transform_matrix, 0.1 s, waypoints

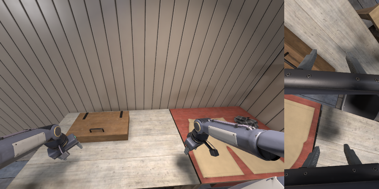R 320 -316 206, 0 0 -100, -34 94 0, 59. L 356 369 216, 14 0 -99, -64 76 -9, 72. Base. Camera 60 -7 795, 83 -6 -56, -8 -100 0
right matrix: -0.941 -0.338 0.002 0.320 -0.338 0.941 0.002 -0.316 -0.003 0.001 -1.000 0.206; gripper: 0.059
left matrix: -0.756 -0.641 0.137 0.356 -0.647 0.762 -0.004 0.369 -0.101 -0.091 -0.991 0.216; gripper: 0.072
base: 0.000 0.000 0.000

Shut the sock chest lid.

done
